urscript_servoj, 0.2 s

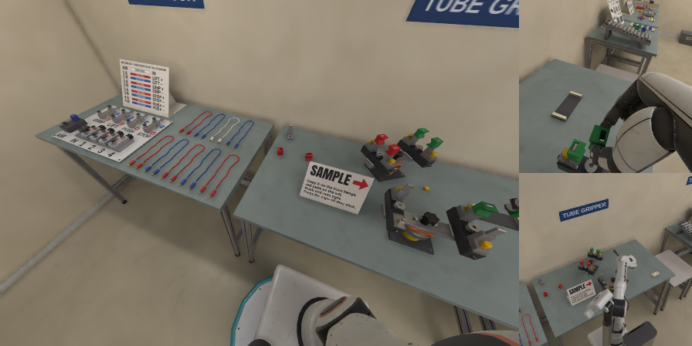R joints 40 -19 119 -34 46 58, 452 -346 266, 44 -1 -90, 2 -100 2, 12, tips 22 43 176, 22 88 178, 10 64 90, -14 60 80, -31 59 72. Torso joints 400. Base. Camera 12 185 643, 61 25 -76, 38 -93 0
servoj([0.6898, -0.3336, 2.0692, -0.5904, 0.7942, 1.0118])
rq_move(232)
set_thumb([0.022, 0.043, 0.176])
set_index([0.022, 0.088, 0.178])
set_middle([0.010, 0.064, 0.090])
set_ring([-0.014, 0.060, 0.080])
set_little([-0.031, 0.059, 0.072])
set_torso([0.400])
set_base([0.000, 0.000, 0.0000])

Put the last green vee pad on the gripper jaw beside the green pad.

servoj([0.7193, -0.3797, 2.1268, -0.5761, 0.7860, 0.9888])
rq_move(255)
set_thumb([0.023, 0.056, 0.172])
set_index([0.024, 0.075, 0.174])
set_middle([0.010, 0.063, 0.090])
set_ring([-0.014, 0.060, 0.079])
set_little([-0.030, 0.059, 0.072])
